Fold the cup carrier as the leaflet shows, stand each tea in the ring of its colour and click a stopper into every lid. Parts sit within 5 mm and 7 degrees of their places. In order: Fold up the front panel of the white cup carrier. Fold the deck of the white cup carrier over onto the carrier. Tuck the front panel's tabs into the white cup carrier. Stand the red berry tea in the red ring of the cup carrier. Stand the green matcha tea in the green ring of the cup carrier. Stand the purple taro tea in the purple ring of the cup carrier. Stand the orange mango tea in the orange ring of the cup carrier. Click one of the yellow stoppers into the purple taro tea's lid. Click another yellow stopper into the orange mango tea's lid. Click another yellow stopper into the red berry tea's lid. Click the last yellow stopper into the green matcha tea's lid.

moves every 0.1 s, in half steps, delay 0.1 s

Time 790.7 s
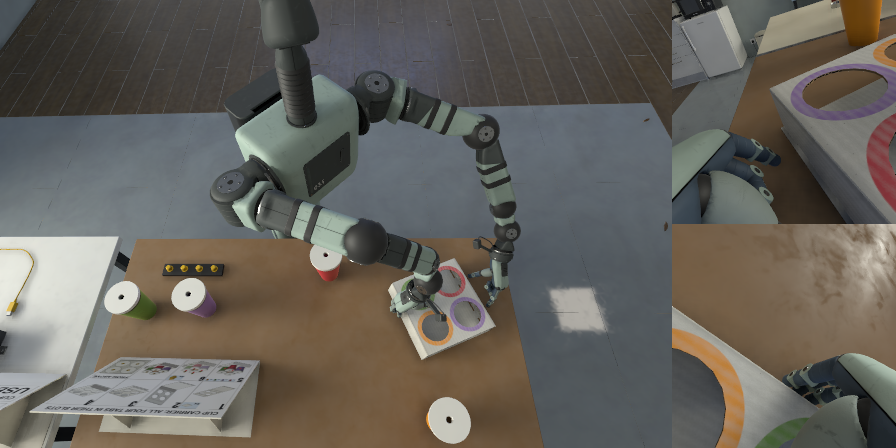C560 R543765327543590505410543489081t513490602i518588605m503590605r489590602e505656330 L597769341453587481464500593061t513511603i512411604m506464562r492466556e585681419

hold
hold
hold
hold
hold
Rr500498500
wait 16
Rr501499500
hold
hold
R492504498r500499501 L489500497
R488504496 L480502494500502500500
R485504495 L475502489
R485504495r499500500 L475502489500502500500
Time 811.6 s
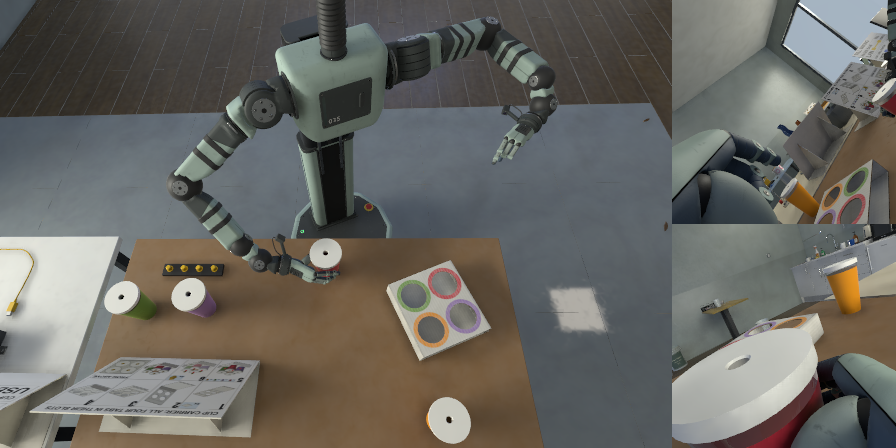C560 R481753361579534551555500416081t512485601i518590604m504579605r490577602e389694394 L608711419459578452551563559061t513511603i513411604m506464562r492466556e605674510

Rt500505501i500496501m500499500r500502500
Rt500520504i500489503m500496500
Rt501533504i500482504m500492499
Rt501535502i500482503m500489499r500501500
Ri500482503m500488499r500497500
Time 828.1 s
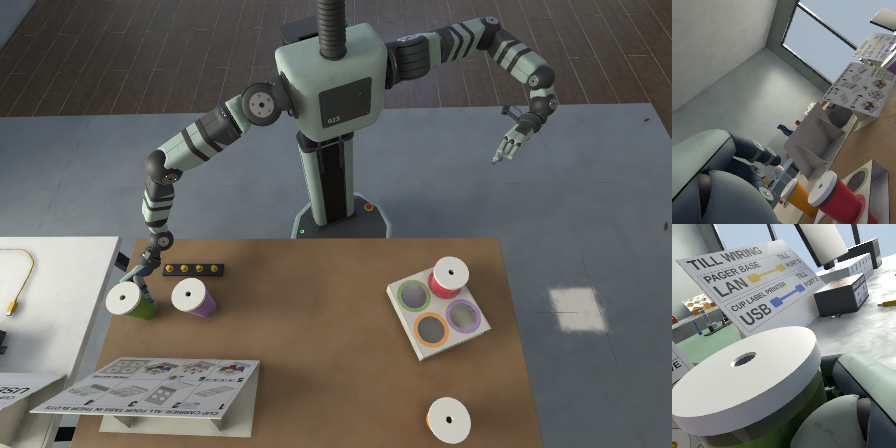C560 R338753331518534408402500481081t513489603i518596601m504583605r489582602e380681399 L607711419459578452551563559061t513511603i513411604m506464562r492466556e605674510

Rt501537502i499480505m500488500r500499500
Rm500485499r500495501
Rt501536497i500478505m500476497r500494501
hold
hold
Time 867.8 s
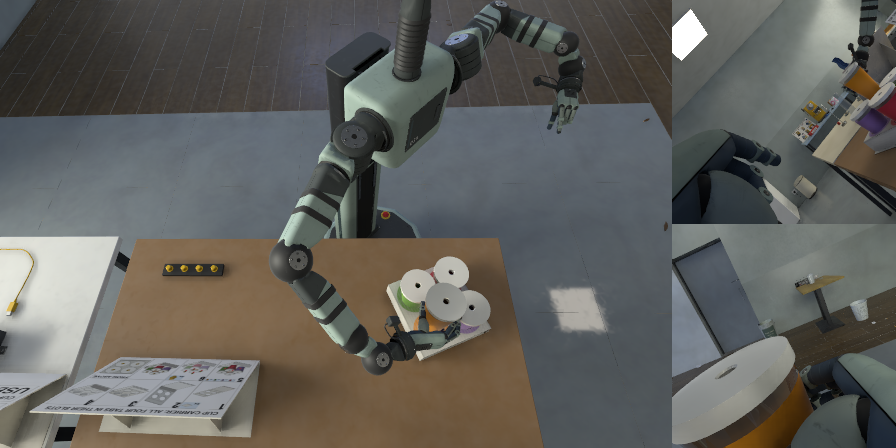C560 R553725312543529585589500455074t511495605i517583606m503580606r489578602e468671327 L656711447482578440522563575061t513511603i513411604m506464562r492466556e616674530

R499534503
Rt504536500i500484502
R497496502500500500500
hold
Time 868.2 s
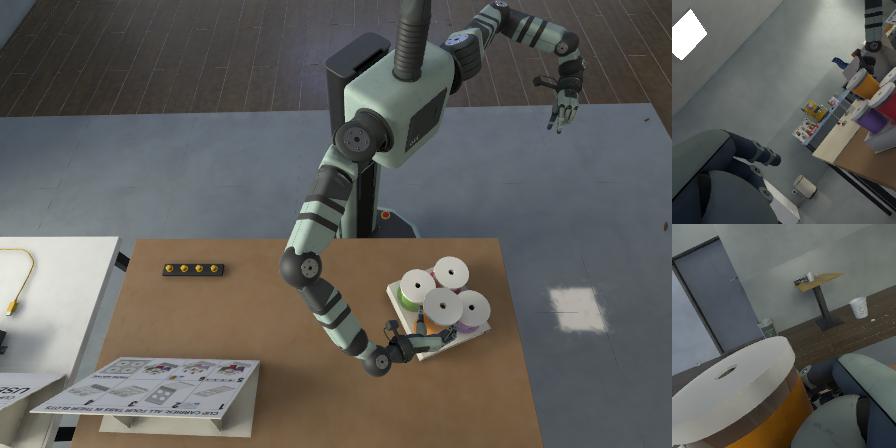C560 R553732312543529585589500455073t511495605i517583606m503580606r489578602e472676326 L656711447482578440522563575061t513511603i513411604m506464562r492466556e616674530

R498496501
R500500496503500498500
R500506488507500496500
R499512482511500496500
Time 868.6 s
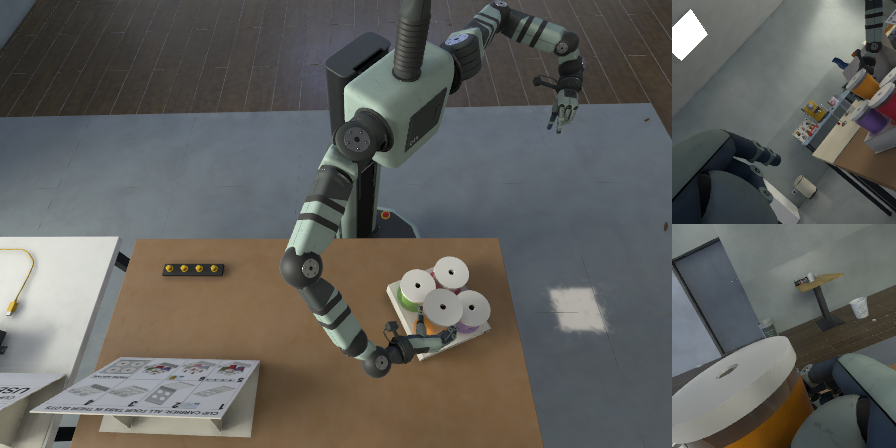C560 R553732312543528586589500455073t511495605i517582606m503580606r489578602e472677326 L656711447482578440522563575061t513511603i513411604m506464562r492466556e616674530

R499512482513500494500
R497522488510500497500
R497536495
R498544501502500499500
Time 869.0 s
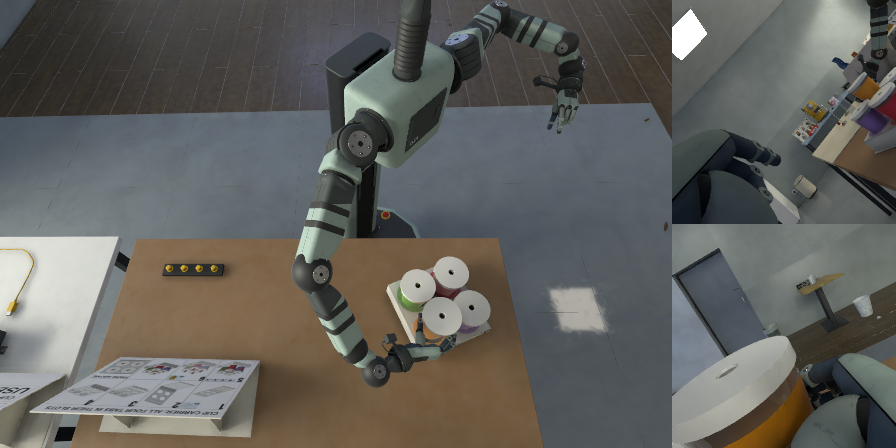C560 R553736308544520588589500455073t511495605i517582606m503580606r489578602e477686327 L656711447482578440522563575061t513511603i513411604m506464562r492466556e616674530

R499546503
R501544502
R501540502
R499532503
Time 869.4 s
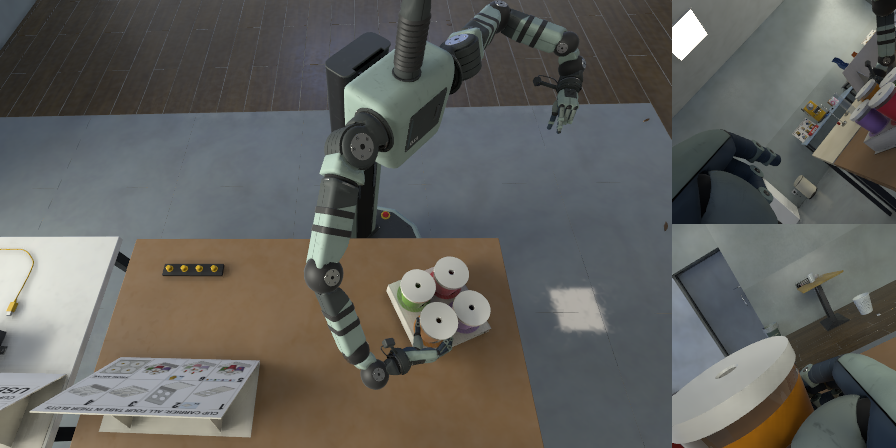C560 R553746308544520588589500455073t511495605i517582606m503580606r489578602e483695329 L656711447482578440522563575061t513511603i513411604m506464562r492466556e616674530

R498524501t504535500i500486502r500498501
R498514501
R499506503r500496501
hold
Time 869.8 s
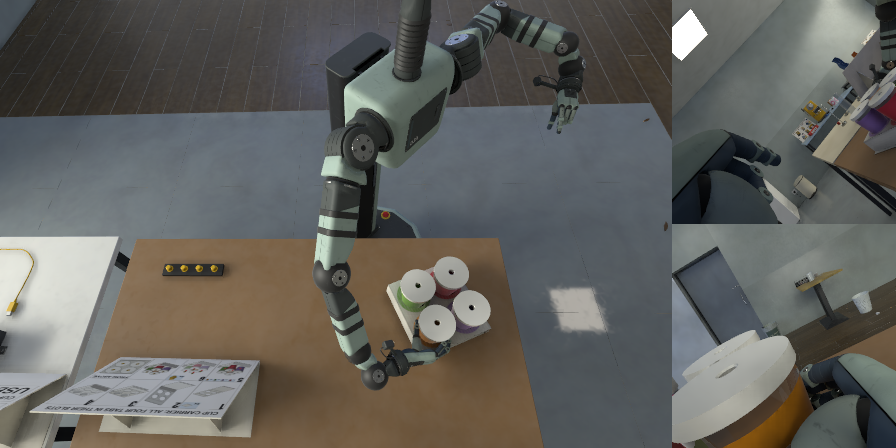C560 R553751308544520588589500455073t512495605i517583606m503580606r489578603e487701331 L656711447482578440522563575061t513511603i513411604m506464562r492466556e616674530

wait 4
Rt501517502i500493501m500493500r500498500
Rt499500500i500499500m500499500r500500501
Rt500499500i500501500m500501500r500501500
R498500501r500501500
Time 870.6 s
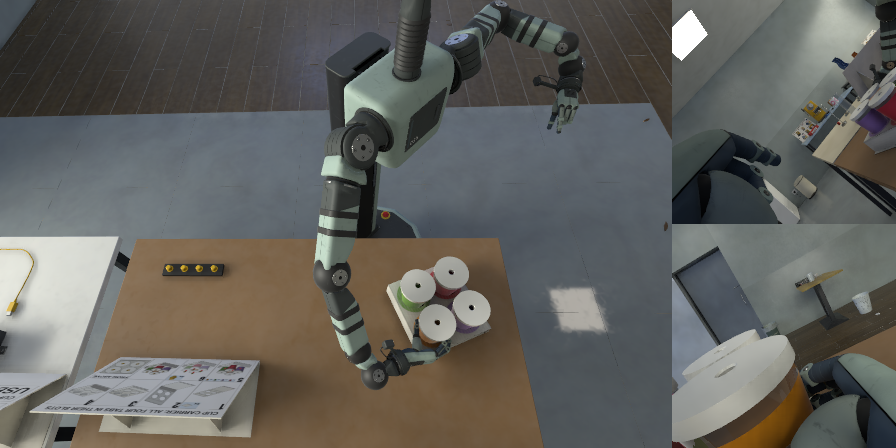C560 R553751308544520588589500455075t512494605i518583606m503580606r489578603e487701331 L656711447482578440522563575061t513511603i513411604m506464562r492466556e616674530

Rt501501500i500501500m500501500r500501500
Rm500501500r500502500
Rt501498499i500504498m500505500r500506500
Rt501492497i500512494m500512498r500512498
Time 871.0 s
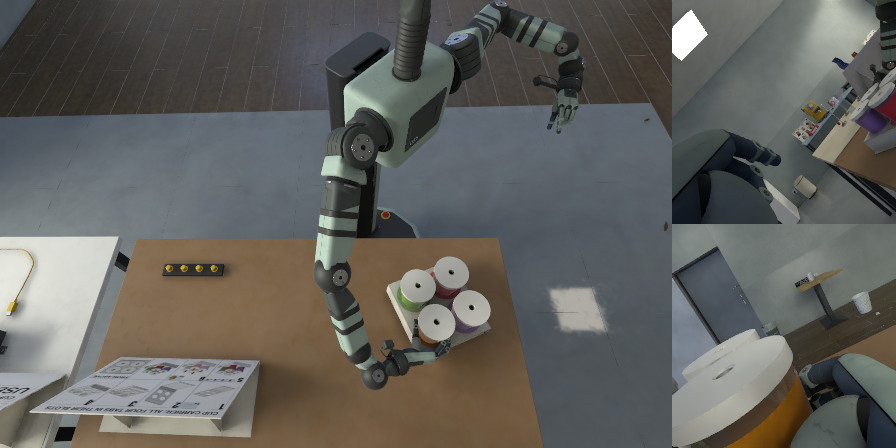C560 R553752308544520588589500455079t512492604i518585606m503581606r489579603e487701331 L656711447482578440522563575061t513511603i513411604m506464562r492466556e616674530

Rt501489494i500514492m500513496r500515496
Rt500493496i500511493
Rt500498499i500503498r501506497
Rt501501501i500499501
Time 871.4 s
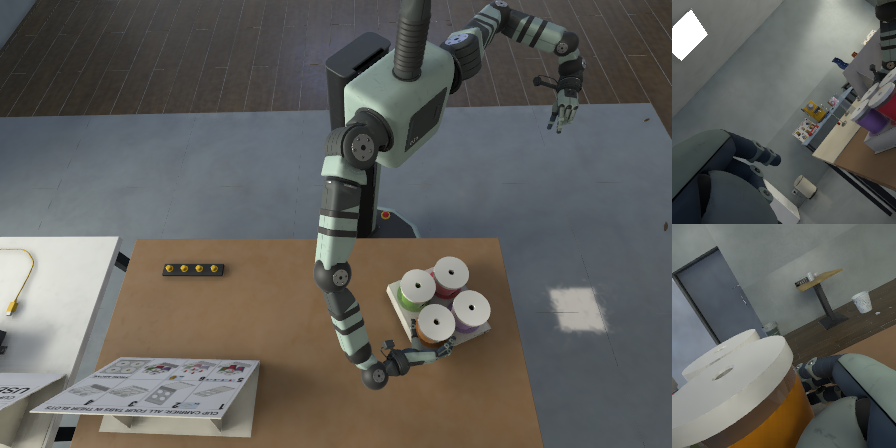C560 R553752308544520588589500455081t513483599i518596600m503594603r489594600e487701331 L656711447482578440522563575061t513511603i513411604m506464562r492466556e616674530

Rt500501501
Rt501500500
Rt499500499
hold
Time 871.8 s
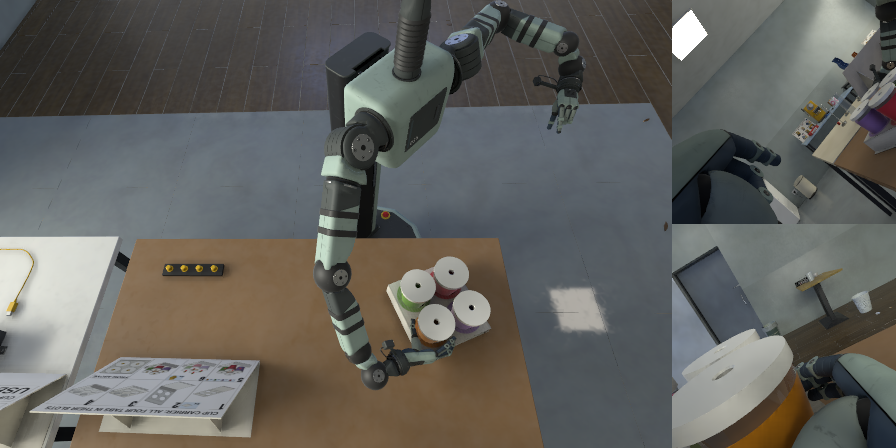C560 R553752308544520588589500455081t513484600i517596601m503595602r490596599e487701331 L656711447482578440522563575061t513511603i513411604m506464562r492466556e616674530

R487496489500512500500
R466494467500532500500
R444488454500548500500
R430476458500556500500
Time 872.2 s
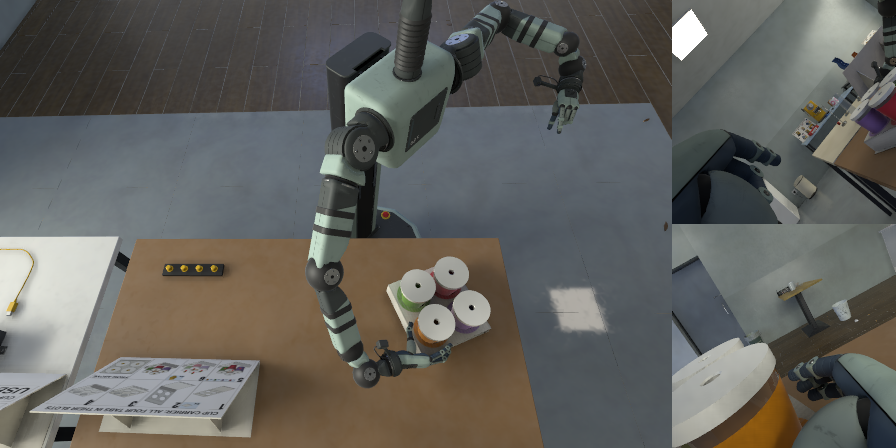C560 R549751303556520580582501443081t512484600i517595601m503595602r490596599e483700332 L656711447482578440522563575061t513511603i513411604m506464562r492466556e616674530

R438452470500546500500
R460422484499526498500
R484400493499510498500
R495390499
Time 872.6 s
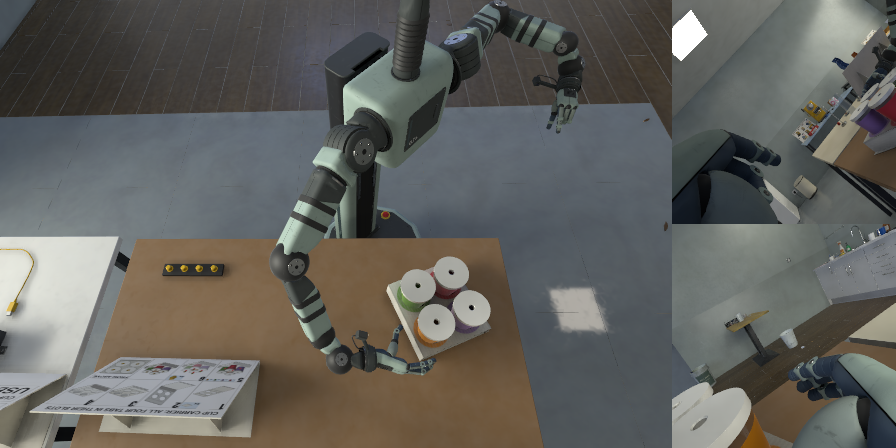C560 R539739297576520562564500423081t512484599i517595601m503595602r490596599e464689334 L655711447482578440522563575061t513511603i513411604m506464562r492466556e616674530

R498384501
R497384502
R497408502
R497452502
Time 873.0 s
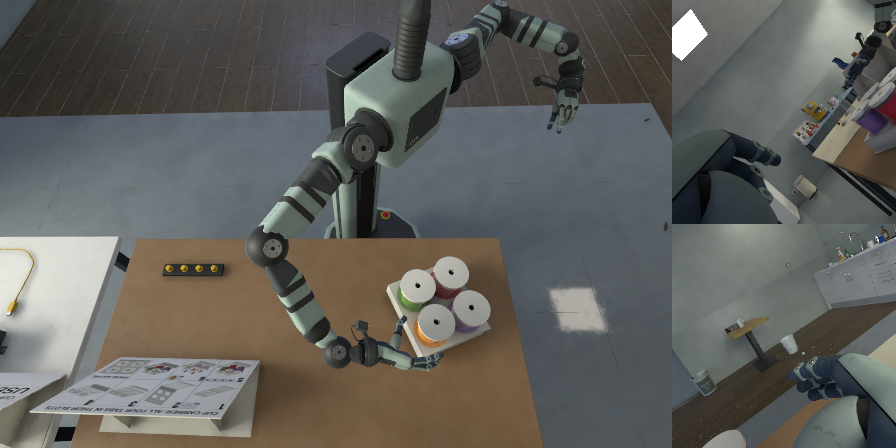C560 R539715297576520562563500423081t512484599i517595601m503595602r490596599e455671336 L656711447482578440522563575061t513511603i513411604m506464562r492466556e616674530

hold
R500500500
hold
hold
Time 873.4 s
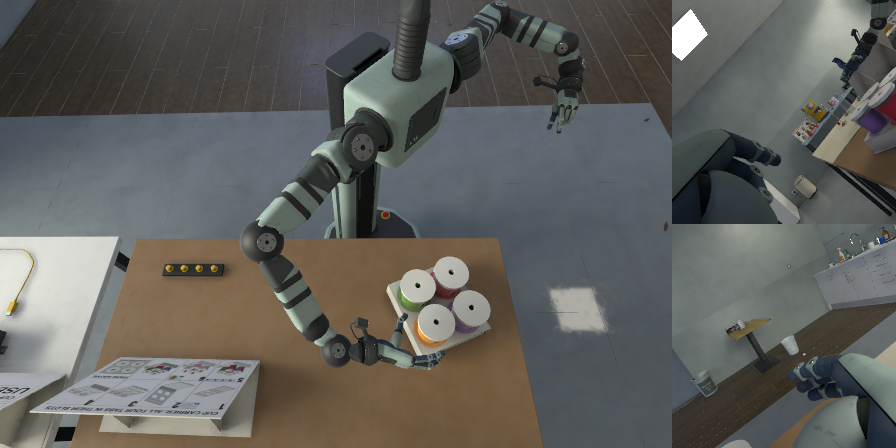C560 R539712297576520562564500423081t512484599i517595601m503595602r490596599e453667337 L656711447482578440522563575061t513511603i513411604m506464562r492466556e616674530

B500500499
B500500493
B500500482
B500500468
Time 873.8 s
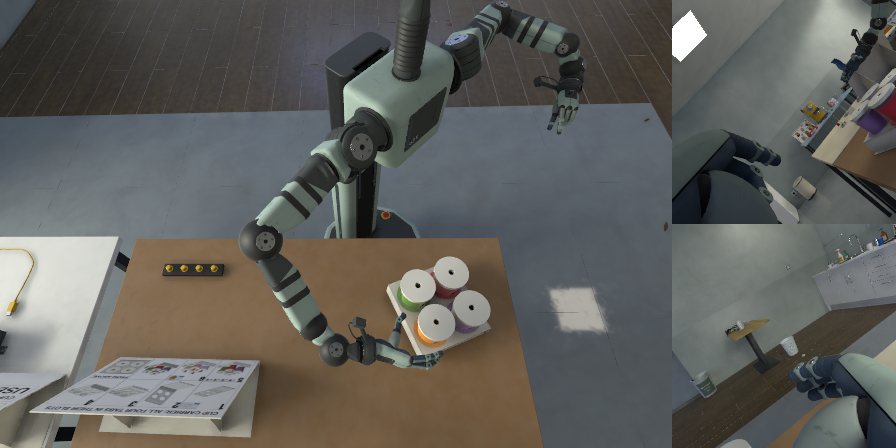C560 R537712297576520561563500422081t512484599i517595601m503595602r490596599e452667337 L656711446482578440523563574061t513511603i513411604m506464562r492466556e616674529

B501500454
B501500443
B501500434
B500501428
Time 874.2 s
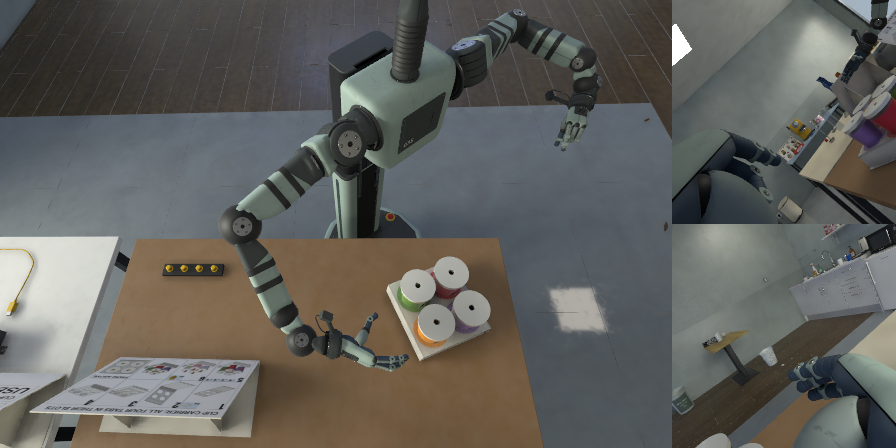C560 R517712297584520550551500414081t512484599i517595601m503595602r490596599e440668347 L655711427473578443533563570061t513511603i513411604m506464562r492466556e626674517

B501501423
B501500422
B501500422
B500500426
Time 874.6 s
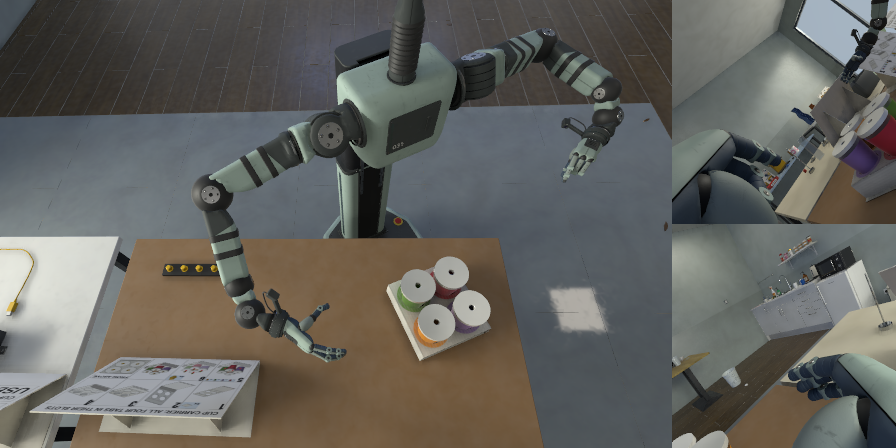C560 R485712302593520530531500405081t512484599i517595601m503595602r490596599e421667368 L649711399461578451548563561061t513511603i513411604m506464562r492466556e640674494

B501500432
B501500440
B500501450
B500501463
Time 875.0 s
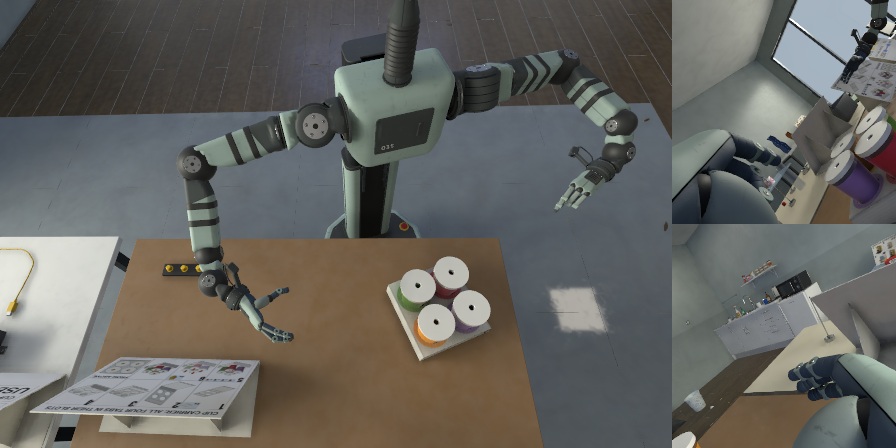C560 R459712312597520512512500401081t512484599i517595601m503595602r490596599e409667390 L638711376453578459559563551061t513511603i513411604m506464562r492466556e648674469

B500500477
B500500490
hold
hold
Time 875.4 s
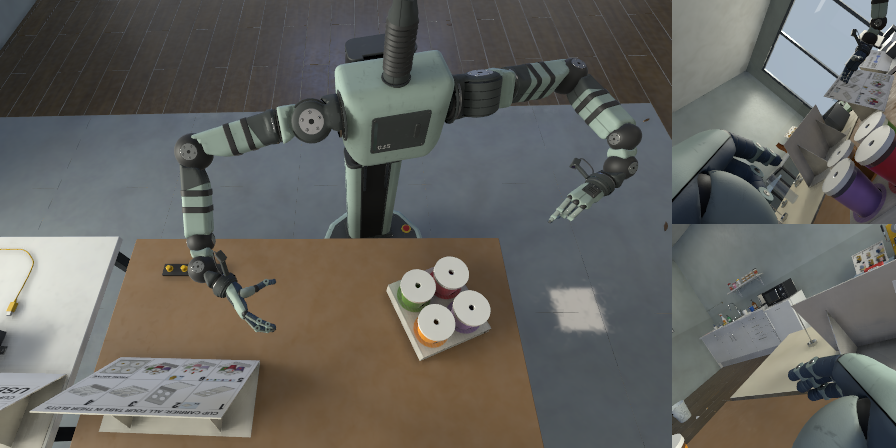C560 R452712317598520506506500400081t512484599i517595601m503595602r490596599e405667399 L634711370450578462562563547061t513511603i513411604m506464562r492466556e650674460

hold
R465510528494496520500t500502502i500496502m500497502r500497502
R431520553489490539500t500502501m500499500r500494504
R415524568486488550500t500513504i500490503m500496501r500494503
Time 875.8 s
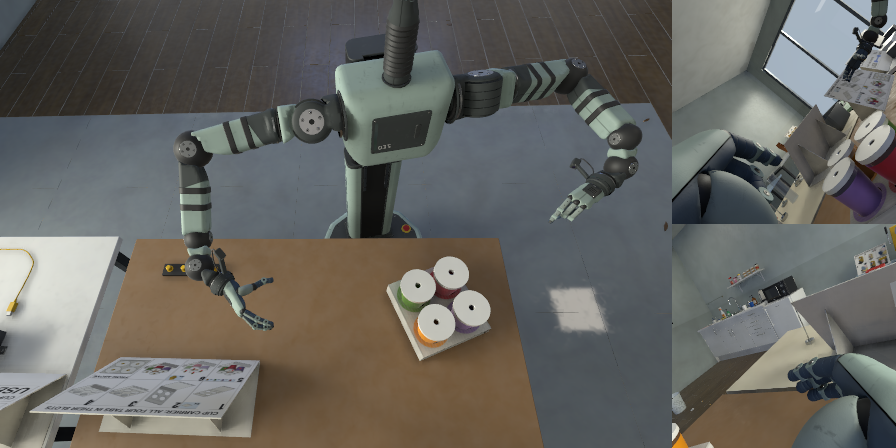C560 R447714320595529507508498400081t512484600i517594602m503594603r490595599e405666400 L634711370450578462562563548061t513511603i513411604m506464562r492466556e650674460

R417526568486488550500t500501501i500497502m500498501r500499500
R417528568486488550500t500502502i500497502m500495503r500498500
R418528566486486550500t500502501i500498501m500493502r500495500
R420526565487486552500t500508502i500493501m500490501r500491501
